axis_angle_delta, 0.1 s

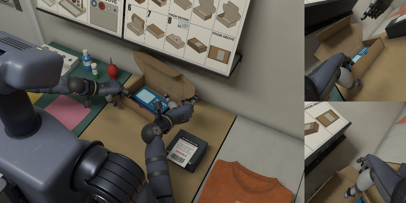R 581 -144 187, 86 46 -21, 47 -88 0, 71, tips 15 -12 123, 15 105 124, 6 43 74, -10 40 66, -21 39 59. L 545 105 51, 26 -34 -90, -69 59 -42, 24, tips 14 -20 124, 15 -75 126, 7 -43 75, -10 -40 66, -21 -39 60. Base. Camera -189 -482 1135, 56 34 -76, 50 -87 -2

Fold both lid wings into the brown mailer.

right position: 0.0 0.0 0.0; rotation: -0.18 0.69 -0.71 0.2; thumb: 0.0 0.0 0.0; index: 0.0 0.0 0.0; ring: 0.0 0.0 0.0; little: 0.0 0.0 0.0
left position: -0.8 -0.1 0.0; rotation: -0.32 -0.44 -0.84 0.1; gripper: 2.4; thumb: 0.0 0.0 0.0; index: 0.0 0.0 0.0; middle: 0.0 0.0 -0.1; ring: 0.0 0.0 0.0; little: 0.0 0.0 0.0
base: 0.0 0.0 0.0
